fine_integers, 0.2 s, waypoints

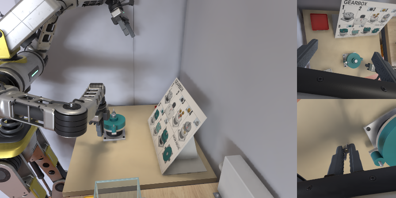R 366 -67 89, 1 0 -100, 33 94 0, 12. L 519 240 475, 45 -36 -81, -32 -92 24, 110. Base. Camera 455 -898 655, 13 89 -43, 99 -14 3
36565,-6748,8917,5313,30876,21,1210,51909,24042,47479,26997,-3537,7439,11000,0,0,0

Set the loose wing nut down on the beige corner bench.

35526,-7615,4774,6851,30652,-11,0,51917,24102,47424,27001,-3532,7440,11000,-6,3,0
